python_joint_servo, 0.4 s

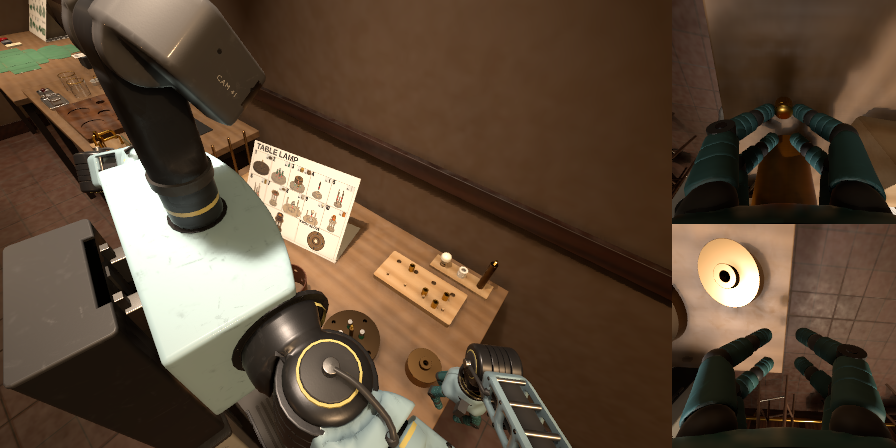R joints 81 80 -116 121 -111 62 -60, 339 -325 122, 0 0 -100, 30 -95 0, 24, tips 18 -20 131, 19 20 131, -19 20 131, -19 -20 131. L joints 120 130 -145 59 -80 62 -45, 46 643 22, 8 -19 -98, 92 39 0, 16, tips 19 16 132, 19 -17 132, -19 -14 131, -19 15 131. Torso joints 792. Base. Camera 22 -310 857, 42 55 -72, 81 -59 2
right.servo_j([1.412, 1.389, -2.024, 2.112, -1.939, 1.075, -1.052])
right.gripper.move(0.024)
right.move_thumb(0.018, -0.020, 0.131)
right.move_index(0.019, 0.020, 0.131)
right.move_middle(-0.019, 0.020, 0.131)
right.move_ring(-0.019, -0.020, 0.131)
left.servo_j([2.088, 2.273, -2.539, 1.023, -1.399, 1.073, -0.785])
left.gripper.move(0.016)
left.move_thumb(0.019, 0.016, 0.132)
left.move_index(0.019, -0.017, 0.132)
left.move_middle(-0.019, -0.014, 0.131)
left.move_ring(-0.019, 0.015, 0.131)
torso.move(0.792)
base.move(0.000, 0.000, 0.000)

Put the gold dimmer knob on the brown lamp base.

right.servo_j([1.412, 1.390, -2.024, 2.112, -1.938, 1.075, -1.053])
right.move_middle(-0.019, 0.019, 0.131)
left.gripper.move(0.000)
left.move_thumb(0.019, -0.002, 0.125)
left.move_index(0.019, 0.008, 0.120)
left.move_middle(-0.019, 0.009, 0.120)
left.move_ring(-0.019, -0.008, 0.120)
